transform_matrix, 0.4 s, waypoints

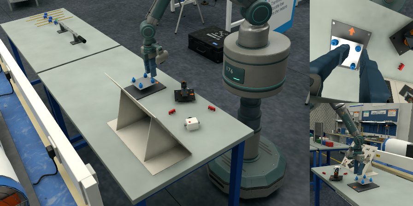R 529 -223 100, 0 3 -100, 0 100 3, 32. Base. Camera 1262 1044 915, -41 -72 -56, -83 55 -9
matrix: -1.000 -0.004 -0.001 0.529 -0.004 1.000 0.031 -0.223 0.000 0.031 -1.000 0.100; gripper: 0.032
base: 0.000 0.000 0.000

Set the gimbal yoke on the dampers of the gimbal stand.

matrix: -1.000 -0.004 -0.002 0.527 -0.004 1.000 0.031 -0.218 0.002 0.031 -1.000 0.110
